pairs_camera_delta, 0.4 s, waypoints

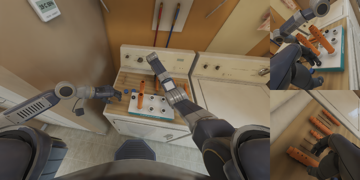R 199 -82 777, -14 55 82, 98 21 2, 31, tips 15 24 125, 23 70 126, 6 70 125, -10 40 66, -22 39 60. L -117 61 523, 26 48 84, -90 42 4, 35, tips 15 -22 125, 24 -72 126, 7 -72 126, -10 -40 66, -21 -39 60. Base. Head 0 55. Camera 1565, 0 -57 -82

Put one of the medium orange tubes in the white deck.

R: position x=+0 y=+14 z=+22 rotation rx=+0.3 ry=-0.2 rz=-0.4 grip=-2 thumb thumb_x=+0 thumb_y=+2 thumb_z=+0 index index_x=+0 index_y=-3 index_z=+0 middle middle_x=+0 middle_y=-2 middle_z=+0 ring ring_x=+0 ring_y=+0 ring_z=+0 little little_x=+0 little_y=+0 little_z=+0 | L: position x=+0 y=+0 z=+0 grip=+1 thumb thumb_x=-1 thumb_y=+1 thumb_z=+0 index index_x=+0 index_y=-1 index_z=+0 middle middle_x=+0 middle_y=+0 middle_z=+0 ring ring_x=+0 ring_y=+0 ring_z=+0 little little_x=+0 little_y=-1 little_z=-1 | base forward=+0 left=+0 turn_left=+0.0 | head pan=-0.1 tilt=+0.0
